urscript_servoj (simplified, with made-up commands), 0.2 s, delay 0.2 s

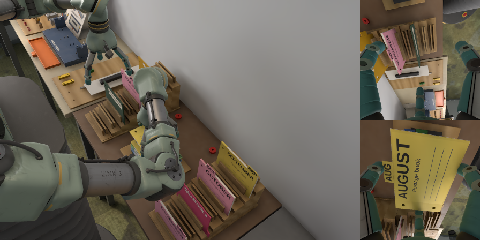R joints 51 8 -65 89 97 -133 -40, 467 -2 107, 1 -3 -100, -91 41 -2, 133, tips 0 -76 147, 64 41 144, -64 34 146. L joints 65 47 -62 120 131 -135 138, 427 228 255, 0 0 -100, -94 -33 0, 138, tips 0 78 147, 67 -38 146, -67 -38 147. Torso joints 481. Base. Camera 137 -542 870, 43 53 -73, 81 -58 5
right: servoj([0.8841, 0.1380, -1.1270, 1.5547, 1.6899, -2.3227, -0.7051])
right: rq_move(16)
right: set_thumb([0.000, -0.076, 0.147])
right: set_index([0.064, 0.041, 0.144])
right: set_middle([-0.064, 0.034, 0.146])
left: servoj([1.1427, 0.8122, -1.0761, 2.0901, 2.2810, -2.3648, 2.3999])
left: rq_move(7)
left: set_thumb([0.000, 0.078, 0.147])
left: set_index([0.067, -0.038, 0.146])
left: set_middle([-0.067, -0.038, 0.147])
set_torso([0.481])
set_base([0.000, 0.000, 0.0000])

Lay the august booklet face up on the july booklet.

right: servoj([0.8752, 0.1352, -1.1236, 1.5464, 1.6723, -2.3133, -0.7199])
right: rq_move(43)
right: set_thumb([0.000, -0.064, 0.149])
right: set_index([0.055, 0.031, 0.147])
right: set_middle([-0.057, 0.028, 0.148])
left: set_thumb([0.000, 0.077, 0.147])
left: set_index([0.067, -0.038, 0.147])
left: set_middle([-0.066, -0.039, 0.147])
set_base([0.000, 0.000, -0.0002])
